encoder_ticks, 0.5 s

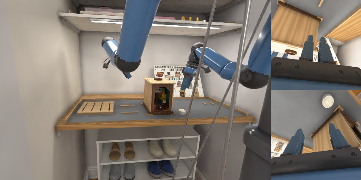R joints -11 9 107 7 -106 -32, 502 -107 162, 16 16 -97, -71 70 0, 62. L joints 15 27 85 35 -108 -78, 601 230 216, 14 -53 -84, 97 25 0, 17. Torso joints 841. Base. Camera -286 322 328, 96 -15 -22, -15 -99 2
1925,2150,3270,2132,848,1687,62,2220,2358,3011,2448,816,1160,17,841,0,0,2048

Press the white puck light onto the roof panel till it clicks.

1881,2080,3221,2126,939,1612,57,2219,2358,3010,2447,817,1160,18,841,0,0,2048
